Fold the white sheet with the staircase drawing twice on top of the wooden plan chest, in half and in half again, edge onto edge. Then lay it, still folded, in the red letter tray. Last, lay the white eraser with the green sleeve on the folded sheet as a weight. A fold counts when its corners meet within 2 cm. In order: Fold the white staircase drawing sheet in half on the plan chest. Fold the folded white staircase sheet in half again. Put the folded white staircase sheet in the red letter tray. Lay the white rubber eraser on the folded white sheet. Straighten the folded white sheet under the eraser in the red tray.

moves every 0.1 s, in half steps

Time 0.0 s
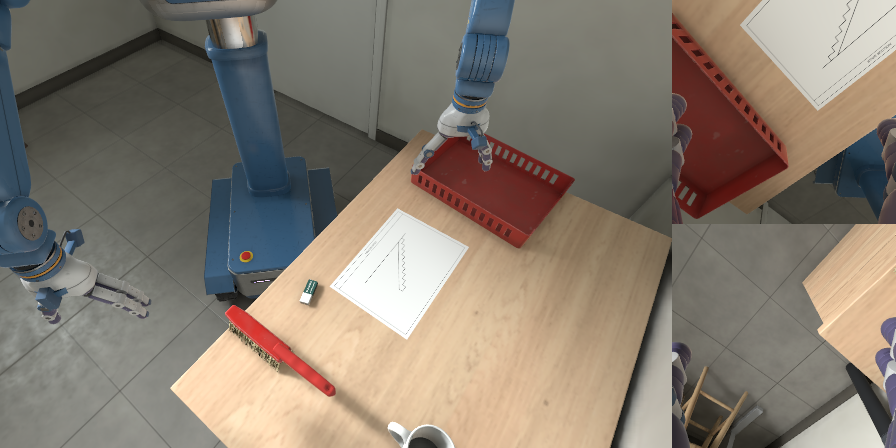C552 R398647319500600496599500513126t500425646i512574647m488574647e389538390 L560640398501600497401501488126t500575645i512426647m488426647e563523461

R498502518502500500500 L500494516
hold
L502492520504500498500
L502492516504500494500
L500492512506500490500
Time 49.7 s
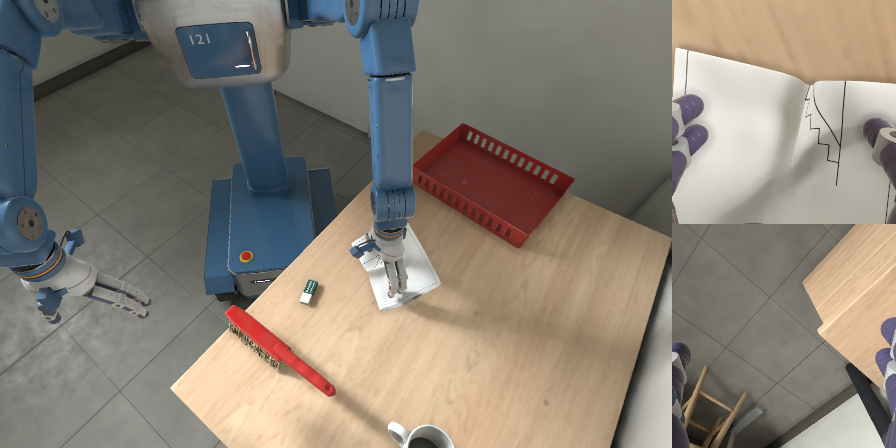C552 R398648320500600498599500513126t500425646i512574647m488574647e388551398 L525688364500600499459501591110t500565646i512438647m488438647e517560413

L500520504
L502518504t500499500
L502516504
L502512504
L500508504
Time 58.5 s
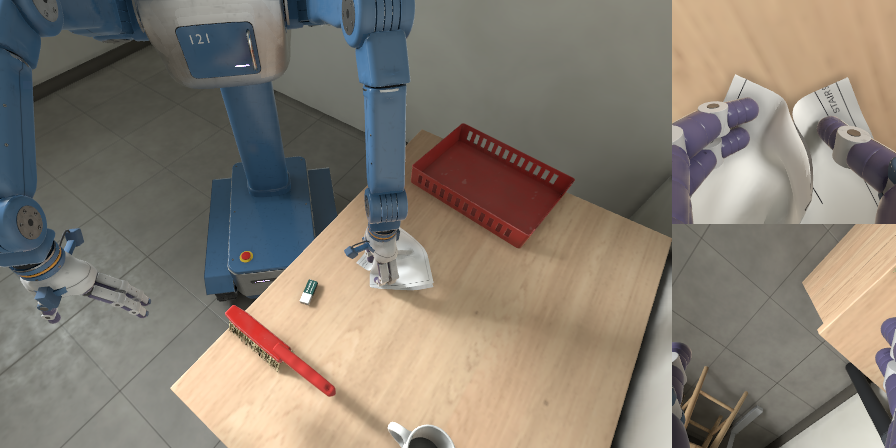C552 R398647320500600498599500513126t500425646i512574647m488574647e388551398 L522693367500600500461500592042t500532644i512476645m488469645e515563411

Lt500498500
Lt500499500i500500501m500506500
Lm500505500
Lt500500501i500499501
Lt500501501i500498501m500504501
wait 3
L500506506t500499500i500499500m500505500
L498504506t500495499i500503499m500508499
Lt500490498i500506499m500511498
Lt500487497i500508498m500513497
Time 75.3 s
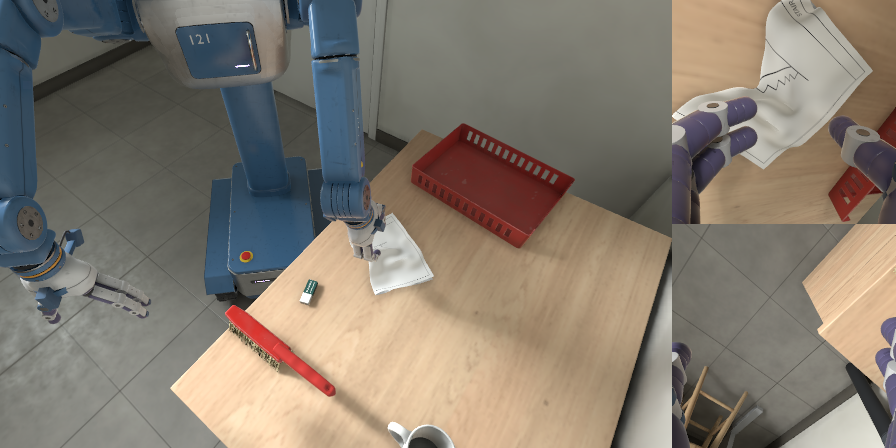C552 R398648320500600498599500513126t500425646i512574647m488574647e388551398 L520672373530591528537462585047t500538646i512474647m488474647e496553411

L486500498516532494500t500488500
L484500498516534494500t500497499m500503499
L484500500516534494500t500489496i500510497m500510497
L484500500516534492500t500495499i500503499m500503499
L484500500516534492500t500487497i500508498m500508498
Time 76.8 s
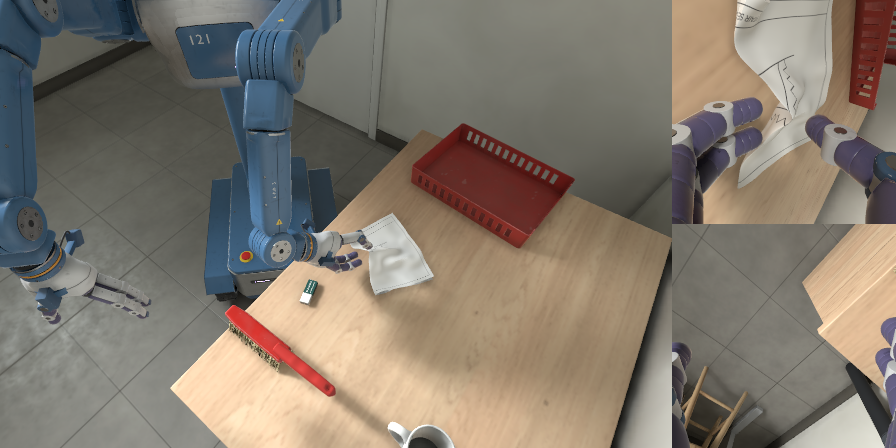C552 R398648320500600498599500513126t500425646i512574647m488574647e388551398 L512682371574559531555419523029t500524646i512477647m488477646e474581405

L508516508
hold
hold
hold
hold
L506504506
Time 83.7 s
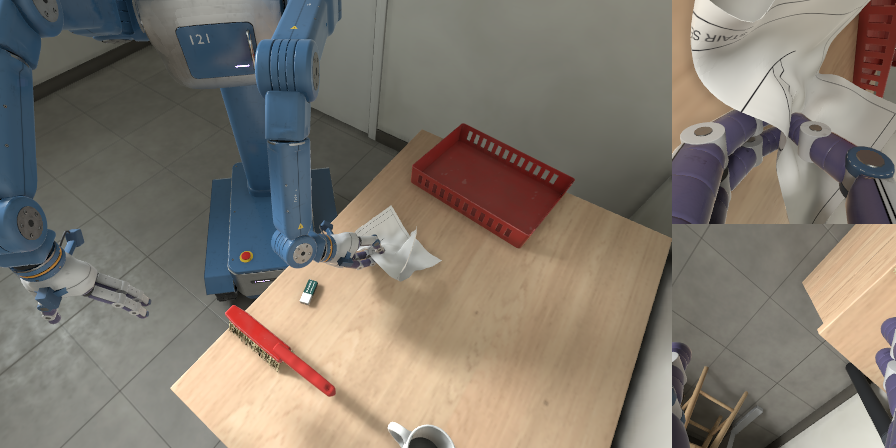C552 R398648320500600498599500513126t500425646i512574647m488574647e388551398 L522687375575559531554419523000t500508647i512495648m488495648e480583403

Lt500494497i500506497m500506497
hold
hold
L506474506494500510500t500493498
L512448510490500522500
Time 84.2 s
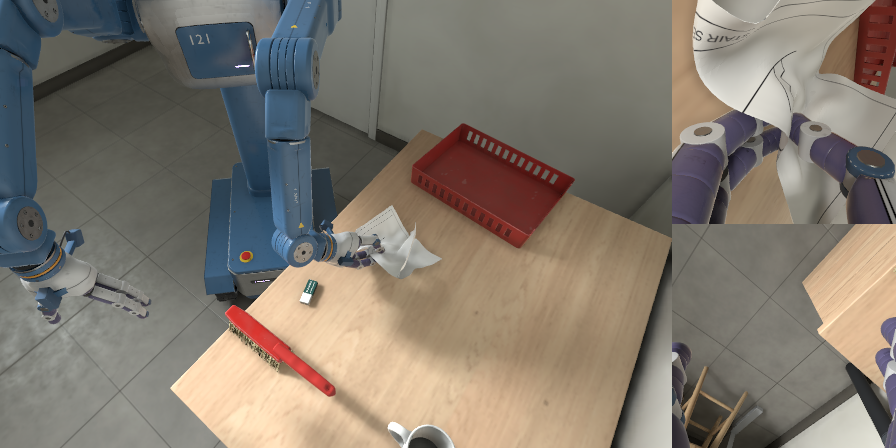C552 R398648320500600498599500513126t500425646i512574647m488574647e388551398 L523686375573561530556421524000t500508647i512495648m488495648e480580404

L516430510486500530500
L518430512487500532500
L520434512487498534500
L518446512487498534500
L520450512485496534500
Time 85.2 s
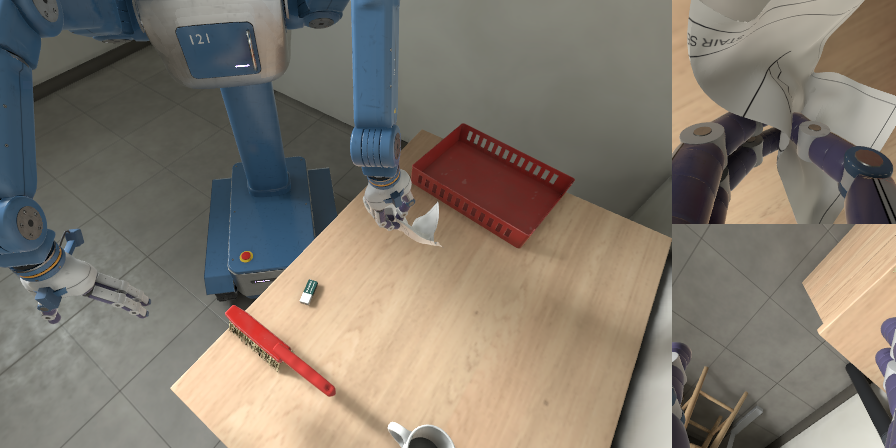C552 R398647320500600498599500513126t500425646i512574647m488574647e388552398 L531659378522597509588476542000t500508647i512494648m488495648e514537427

L516484496484488530500
L516490496482488530500
L516492494482488528500
L516492494482486528500
L514496494482486530500
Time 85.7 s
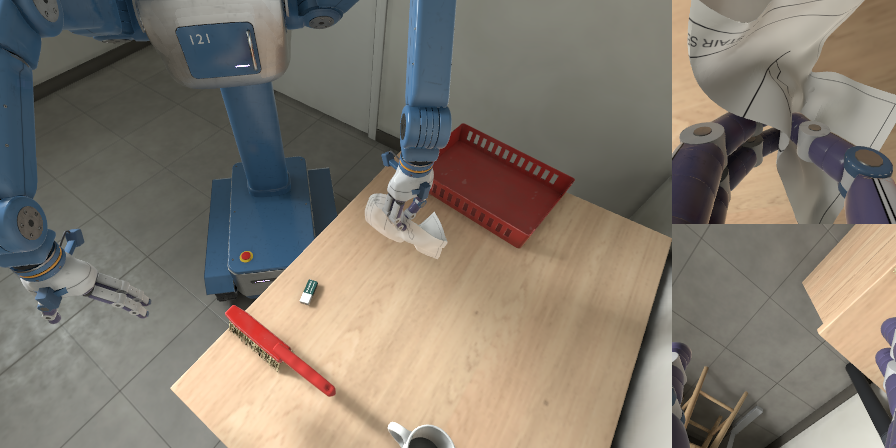C552 R398648320500600498599500513126t500425646i512574647m488574647e388551398 L534656374493600494584509553000t500508647i512494648m488495648e535539439

L512498496482488530500
L510500500480490530500
L508504502480490530500
L506508504478492528500m500505498
L504512506476494528500
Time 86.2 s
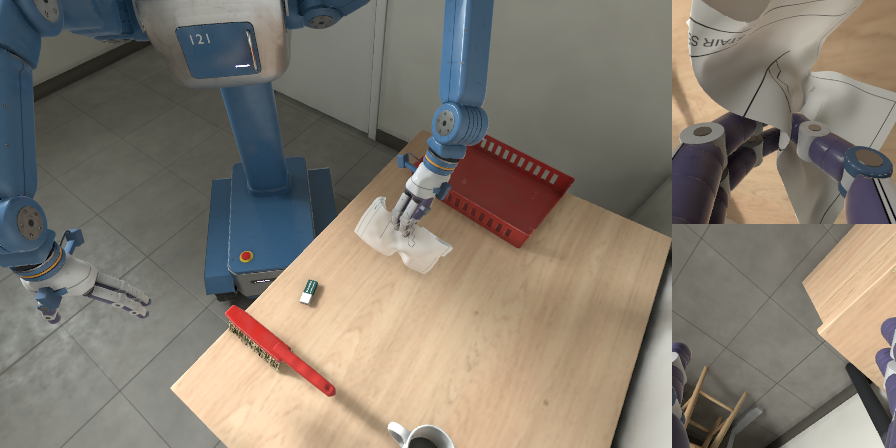C552 R398648320500600498599500513126t500425646i512574647m488574647e388551398 L535658371467591475572542555000t500508647i512495648m488495648e552549450

L502514510478494528500
L500516510478496530500
L500518510476496530500
L500516510478494526500
L502506510486496516500
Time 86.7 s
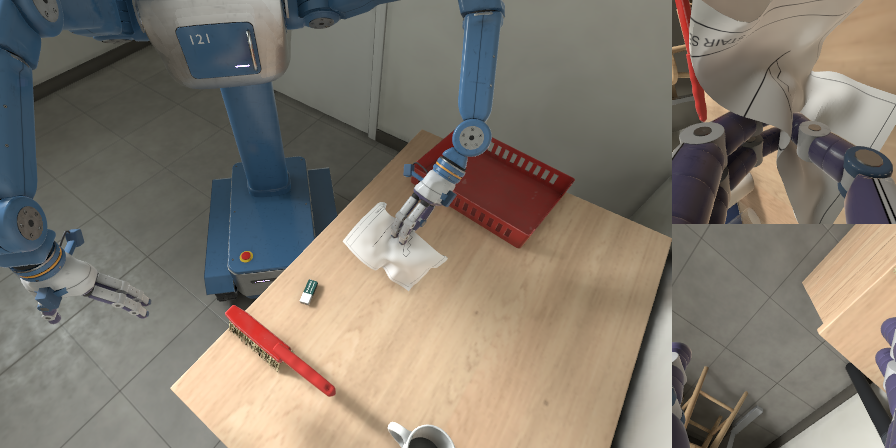C552 R398648320500600498599500513126t500425646i512574647m488574647e388551398 L534663370447572455555570546000t500508647i512495648m488495648e561562456

hold
hold
hold
hold
hold
hold
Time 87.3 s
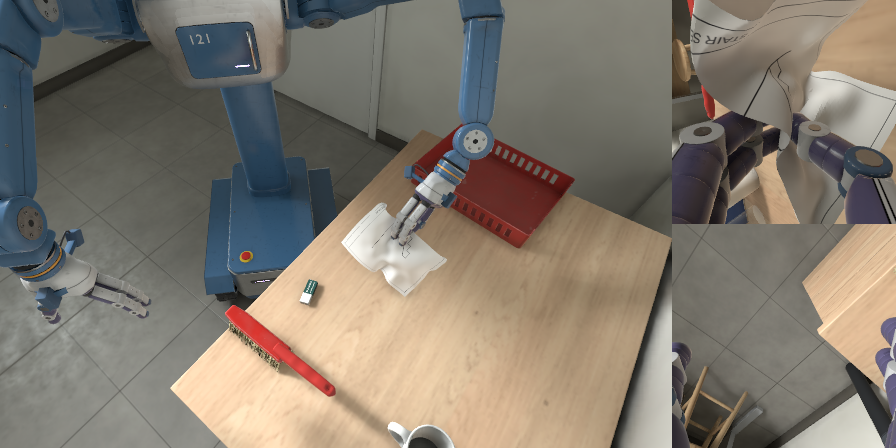C552 R398648320500600498599500513126t500425646i512574647m488574647e388551398 L534663370445569453553572545000t500508647i512495648m488495648e562563457

L504494514492500510500
L506496516484500518500
L508498516482500522500
L510498514482500522500
L508502514480498522500
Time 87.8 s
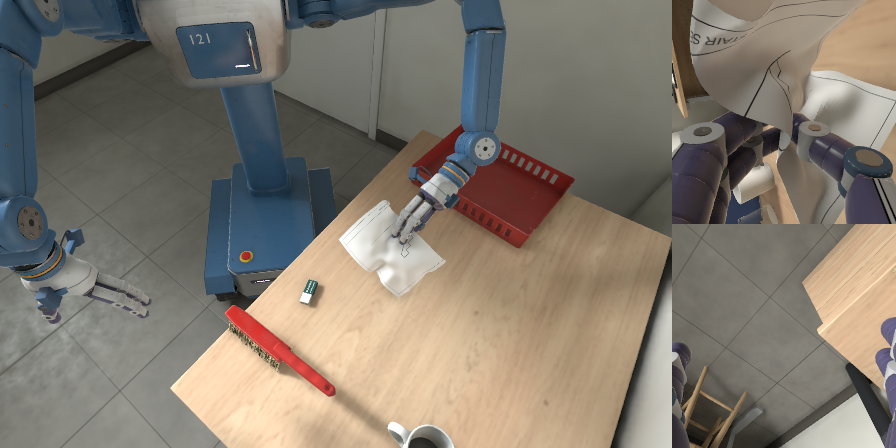C552 R398647320500600498599500513126t500425646i512574647m488574647e388551398 L535664370435554446541584535000t500508647i512495648m488495648e564569457

L510508514480498522500
L512516514482498520500
L510518512484500516500
L504510508490500510500
hold
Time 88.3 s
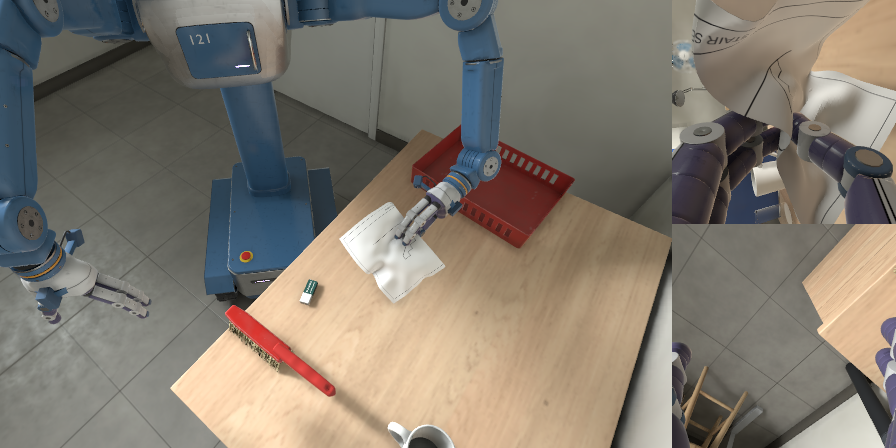C552 R398648320500600498599500513126t500425646i512574647m488574647e388551398 L537667371428534439526594521000t500508647i512495648m488495648e562577449

hold
L502494508
hold
hold
hold
hold
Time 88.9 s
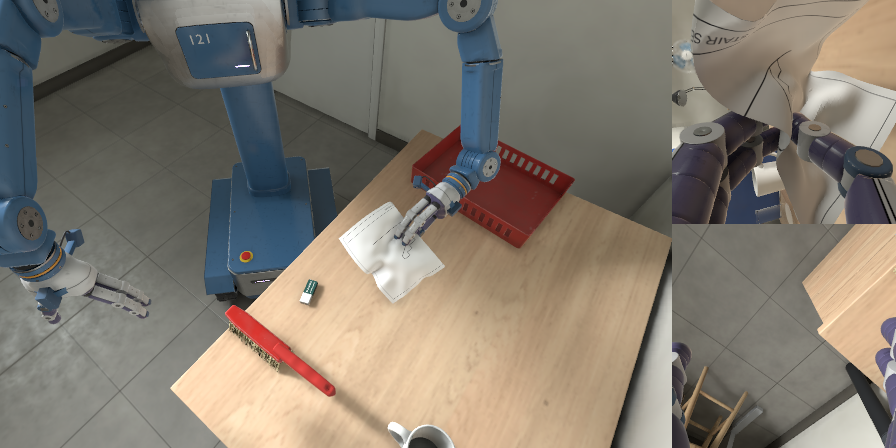C552 R398648320500600498599500513126t500425646i512574647m488574647e388551398 L536667372428533439526594521000t500508647i512495648m488495648e562577449

hold
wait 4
Lt500494497i500505498
Lt500498498i500502499m500501499
Lt500502498i500497499m500497499
Lt500503498i500495499m500495499
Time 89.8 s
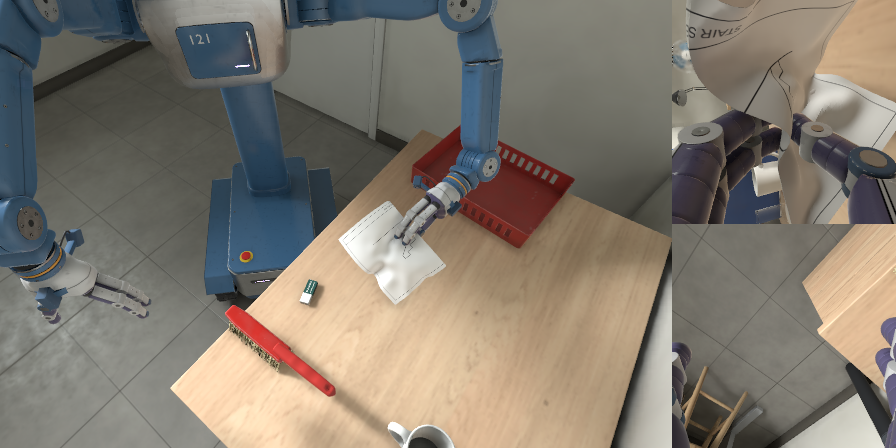C552 R398648320500600498599500513126t500425646i512574647m488574647e388551398 L536667372428533439526594521000t500509646i512494647m488494647e562577449

Lt500503499i500494499m500494500
Li500496500m500496500
Li500499500m500499500
hold
hold
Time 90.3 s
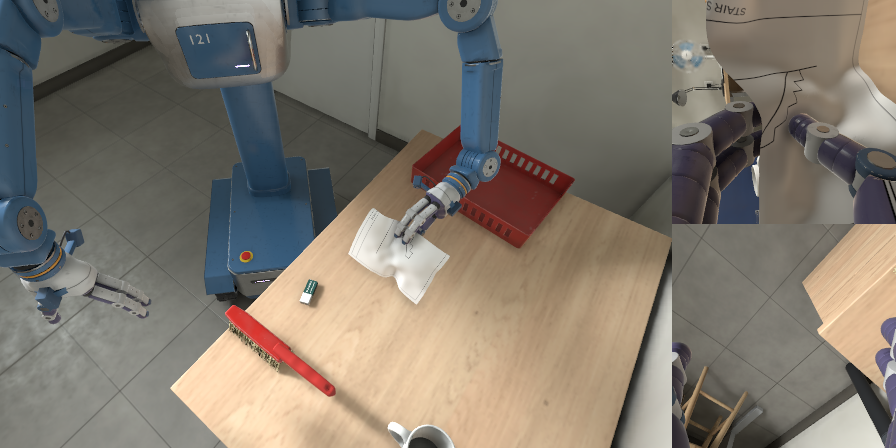C552 R398648320500600498599500513126t500425646i512574647m488574647e388551398 L536667372428533439526594521005t500512646i512490647m488490647e562577449

hold
hold
hold
hold
hold
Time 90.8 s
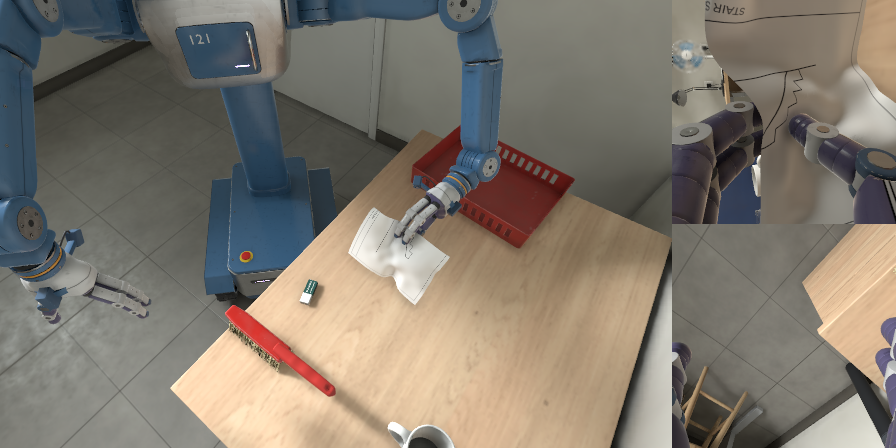C552 R398648320500600498599500513126t500425646i512574647m488574647e388551398 L536667372428533439526594521005t500512646i512490647m488490647e562577449

hold
hold
hold
hold
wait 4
Lt500495500i500505500m500505500
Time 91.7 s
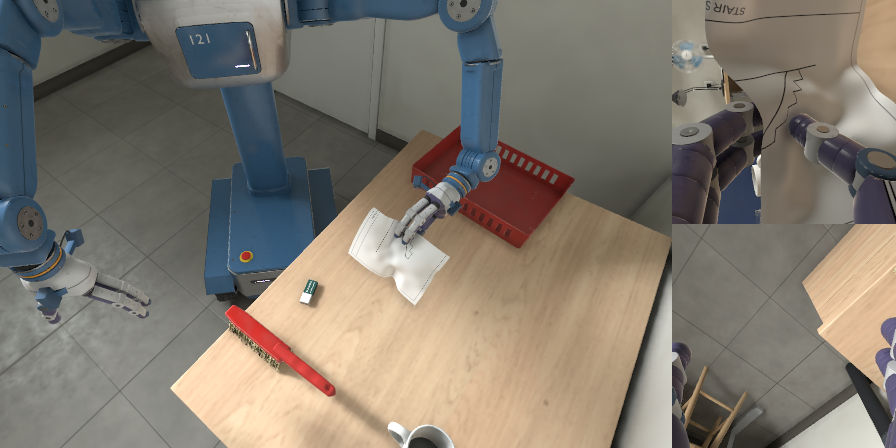C552 R398648320500600498599500513126t500425646i512574647m488574647e388551398 L536667372428533439526594521005t500512646i512490647m488490647e562577449

hold
Lt500495500i500505500m500505500
Lt500494500i500506500m500506500
Lt500494500i500506500m500506500
Lt500497499i500503499m500502499
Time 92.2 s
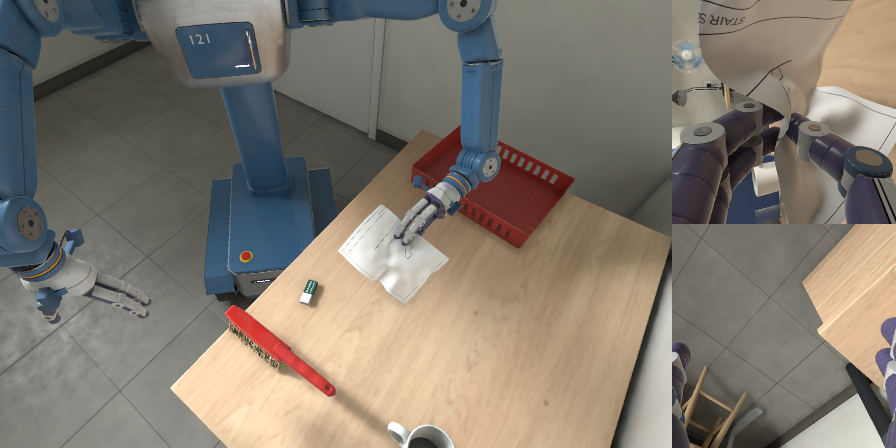C552 R398648320500600498599500513126t500425646i512574647m488574647e388551398 L536667372428533439526594521000t500508648i512494648m488495648e562577449

Lt500493497i500505498m500505498
Li500506498m500506498
Li500506498m500506498
hold
hold
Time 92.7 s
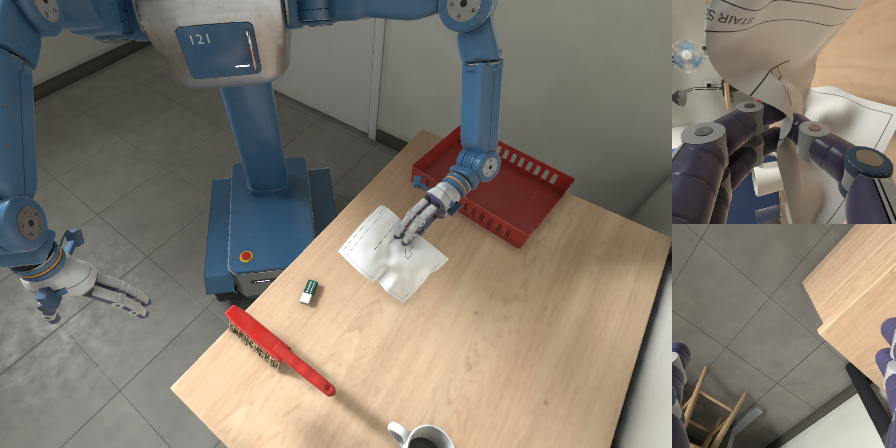C552 R398648320500600498599500513126t500425646i512574647m488574647e388551398 L536667372428533439526594521000t500508647i512495648m488495648e562577449

hold
hold
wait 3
L506478486502500498500
L509464464504500496500
L509466446
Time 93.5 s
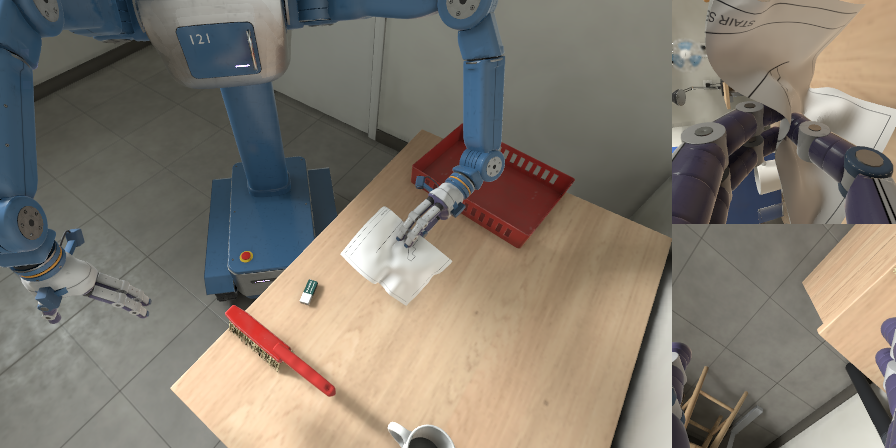C552 R398647320500600498599500513126t500425646i512574647m488574647e388551398 L537665369429534439527594522000t500508647i512495648m488495648e561575448

L507480440
L505492438502498498500
L507496438
L507494438
L505496442
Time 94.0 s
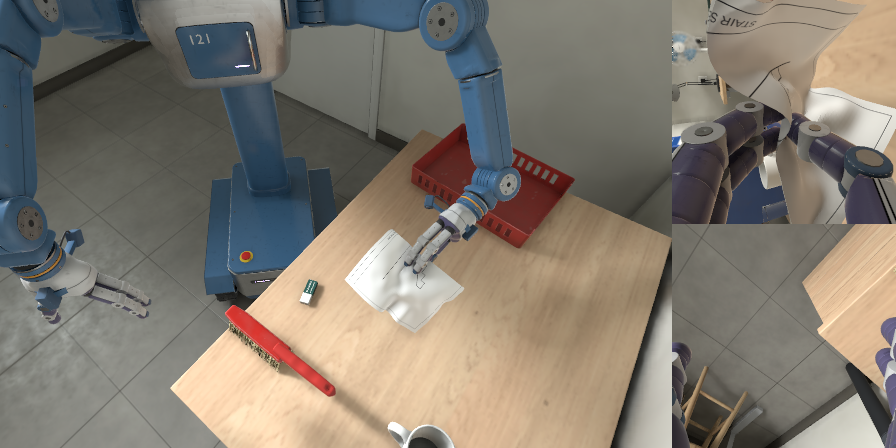C552 R398648320500600498599500513126t500425646i512574647m488574647e388551398 L539662350429537440528593524000t500508647i512495648m488495648e551578432

L505506444500498498500
L505516454
L506524486
L508528522502498498500
L513524550
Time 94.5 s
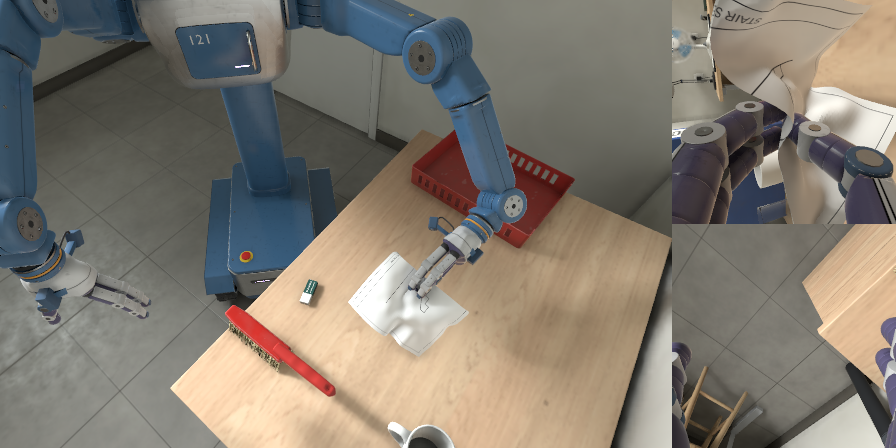C552 R398648320500600498599500513126t500425646i512574647m488574647e388551398 L541667341429538440529593524000t500508647i512495648m488495648e546587425

L513518564502498496500
L513516566504498492500
L513520564508500490500
L513520556508500490500
L511516544508500492500
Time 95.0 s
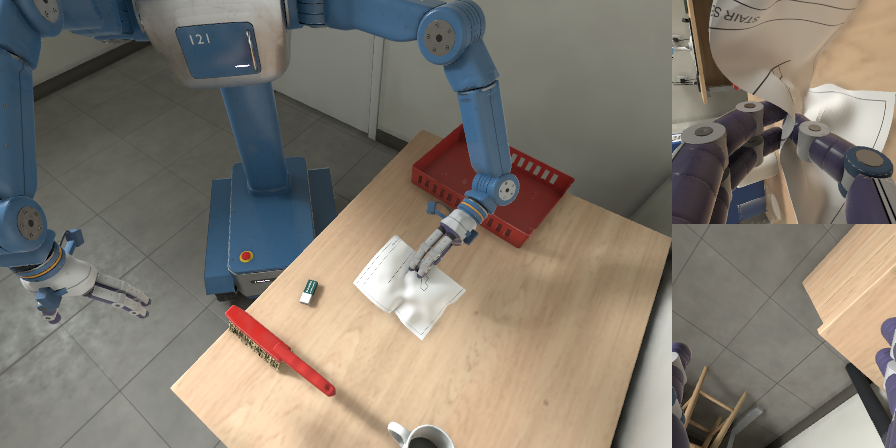C552 R398648320500600498599500513126t500425646i512574647m488574647e388551398 L544674356432544441534590528000t500508647i512495648m488495648e553582433

L506506528
hold
hold
hold
hold
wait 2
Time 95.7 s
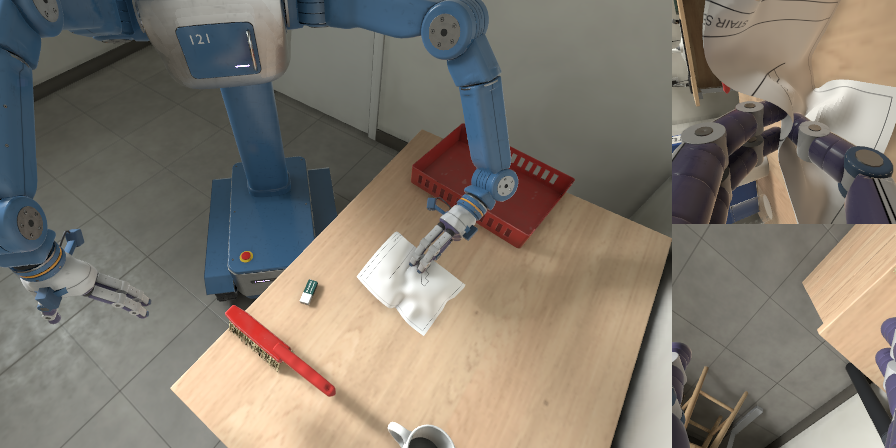C552 R398648320500600498599500513126t500425646i512574647m488574647e388551398 L544675359433547443536588530000t500508647i512495648m488495648e554581435

L504484498486506496500
L508472490474512490500
L508468486470514488500
L506468486468514489500
L508472486468512489500
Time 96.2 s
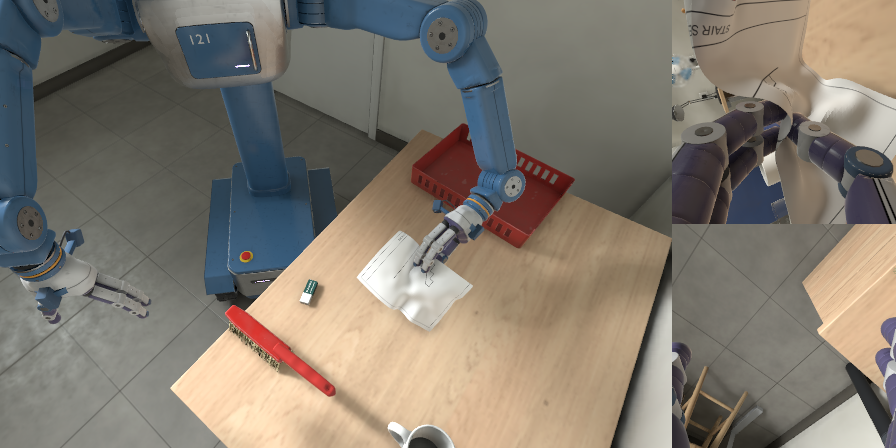C552 R398648320500600498599500513126t500425646i512574647m488574647e388551398 L546669356430539440544589507000t500508647i512495648m488495648e554583434

L510476484468512487500
L508482484470510484500
L508484482468510485500
L510486482470510484500
L510486482474510488500
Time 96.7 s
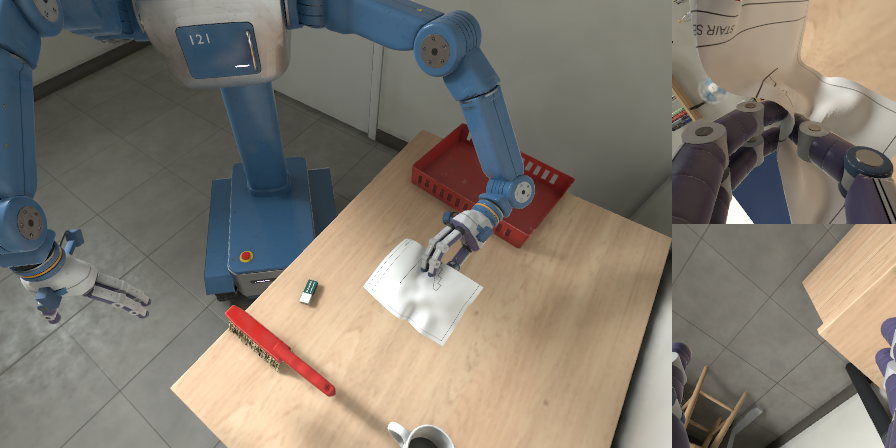C552 R398648320500600498599500513126t500425646i512574647m488574647e388551398 L548665349428531438555580476000t500508647i512495648m488495648e551588431

L506490490486508494500
hold
L500494506
hold
L500496506500498498500
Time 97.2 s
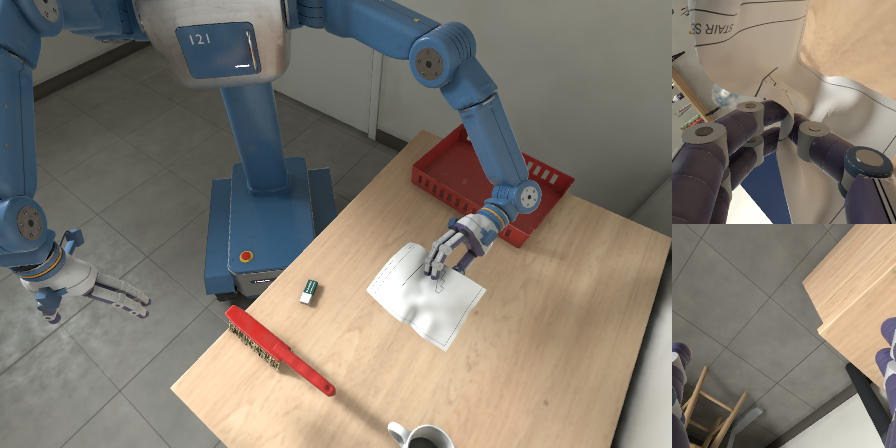C552 R398648320500600498599500513126t500425646i512574647m488574647e388551398 L549664347426529439555577469000t500508647i512495648m488495648e550592429

hold
hold
hold
hold
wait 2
L498494508
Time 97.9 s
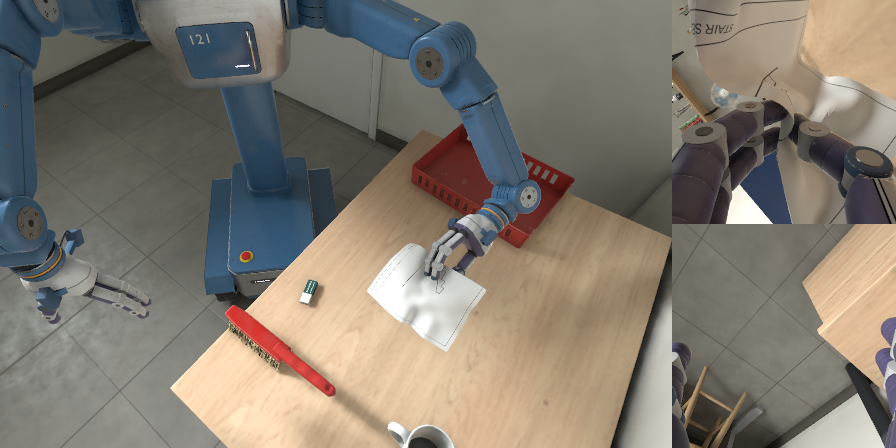C552 R398648320500600498599500513126t500425646i512574647m488574647e388551398 L549664347426529439556577469000t500508647i512495648m488495648e550591429

hold
hold
L500496506
hold
L492500496498496504500
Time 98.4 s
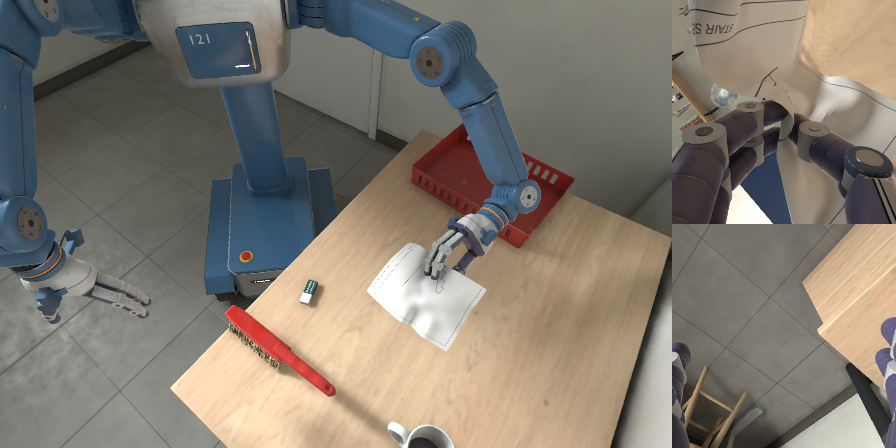C552 R398648320500600498599500513126t500425646i512574647m488574647e388551398 L549664347426529439556577469000t500508647i512495648m488495648e550591429

L482508476496492512500
L477514464494494514500
L476516470490498506500
L476516478488502500500
L476514494490502500500
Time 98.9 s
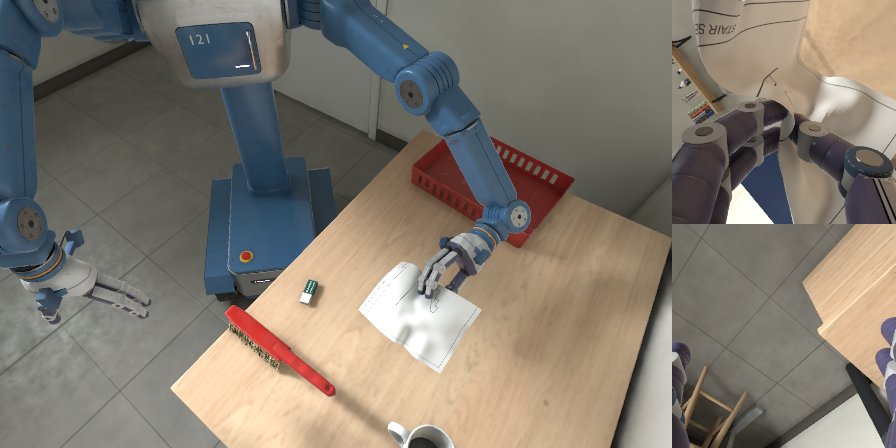C552 R398648320500600498599500513126t500425646i512574647m488574647e388551398 L545669338426520436551578465000t500508647i512495648m488495648e543607425

L476516512
L486514526502498502500
L491512538508498506500
L491508546512498508500
L491506550512500508500
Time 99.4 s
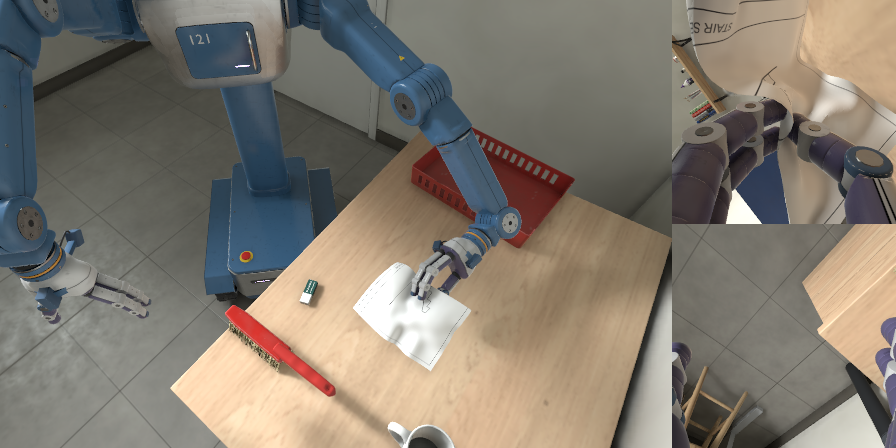C552 R398648320500600498599500513126t500425646i512574647m488574647e388551398 L543674342425518437547582467000t500508647i512495648m488495648e542610425

L493508548512502506500
L493512544512502504500
L495516540514502502500
L497518536516502498500
L496514528512502496500
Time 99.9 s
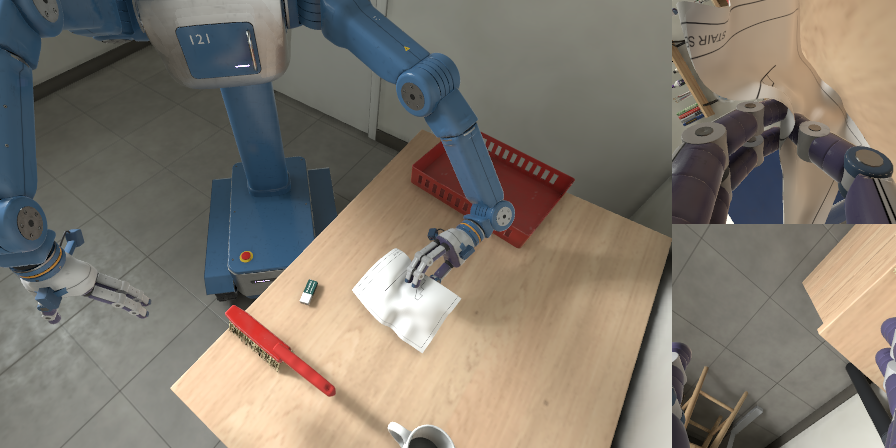C552 R398648320500600498599500513126t500425646i512574647m488574647e388551398 L542680352423523440544587477000t500508647i512495648m488495648e545606427

hold
hold
hold
hold
hold
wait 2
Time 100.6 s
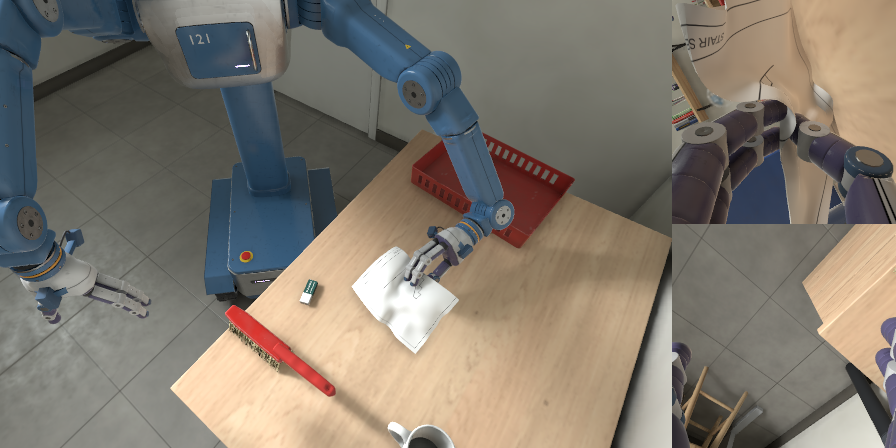C552 R398648320500600498599500513126t500425646i512574647m488574647e388551398 L541681353423525441545587478000t500508647i512495648m488495648e546605427

L502500512510496498500
L506506518520492496500
L508510522524492496500
L508510522524492496500
L506508520524490496500
